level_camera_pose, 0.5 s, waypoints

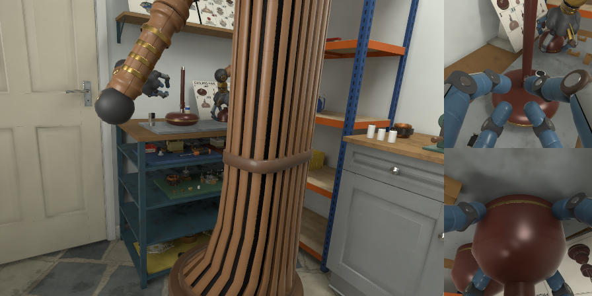R 36 216 1789, 15 88 46, -48 -34 81, 108, tips 0 -63 178, 65 0 179, 0 65 179, -63 0 178. L -300 56 1431, 39 29 87, 73 -68 -10, 29, tips 0 24 179, 25 0 179, 0 -24 179, -24 0 179. Base. Camera 1123, 1 24 97, 100 -6 0
R509554697515588546452466581108t500500500i500500500m500500500r500500500 L425514608539529587573432490029t500500500i500500500m500500500r500500500 B500500500

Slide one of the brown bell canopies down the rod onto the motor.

R509549697515588546451466581093t500509498i487500498m501488498r511500498 L425514608540529587573432489028t500499500i501500499m501501499
